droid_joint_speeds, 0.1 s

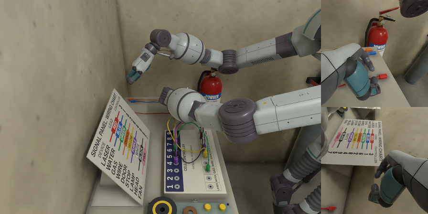R joints 66 33 -29 85 61 -67 -56, 894 -226 252, 55 -11 -83, 33 94 10, 9, tips 24 38 133, 26 79 135, 9 54 93. L joints 85 -1 -96 57 130 -66 -37, 554 -295 27, -64 3 -77, 4 100 0, 8, tips 24 -38 133, 26 -79 135, 9 -54 93. Torso joints 530. Base. Camera 703 747 761, 5 -83 -56, -100 -4 -3

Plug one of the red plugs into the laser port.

[0.00, 0.00, 0.00, 0.00, 0.00, 0.00, 0.00, 0.93, 0.000, 0.000, 0.000, 0.000, 0.000, 0.000, 0.000, 0.000, 0.000, -0.01, 0.03, -0.01, 0.10, -0.03, 0.06, 0.05, 0.93, 0.000, 0.000, 0.000, 0.000, 0.000, 0.000, 0.000, 0.000, 0.000, 0.000, 0.000, 0.000, 0.00]
